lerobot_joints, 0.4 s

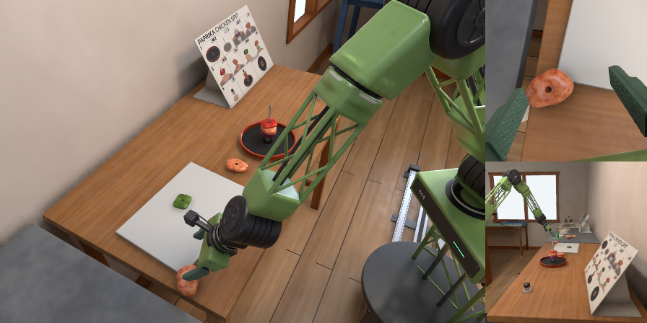R joints -15 37 110 101 -23 101, 907 131 92, 53 -26 -81, -28 -95 13, 93. Torso joints 605. Base. Camera 841 575 815, -9 -72 -69, -99 13 -1
{"j1.pos": -15.0, "j2.pos": 37.2, "j3.pos": 109.6, "j4.pos": 100.9, "j5.pos": -23.3, "j6.pos": 101.2, "grip.pos": 90, "t1.pos": 605.0, "forward.pos": 0.0, "left.pos": 0.0, "turn_left.pos": 0.0}

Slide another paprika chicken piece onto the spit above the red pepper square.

{"j1.pos": -17.1, "j2.pos": 39.7, "j3.pos": 106.5, "j4.pos": 103.1, "j5.pos": -27.6, "j6.pos": 104.0, "grip.pos": 90, "t1.pos": 605.1, "forward.pos": -0.1, "left.pos": 0.0, "turn_left.pos": 0.0}
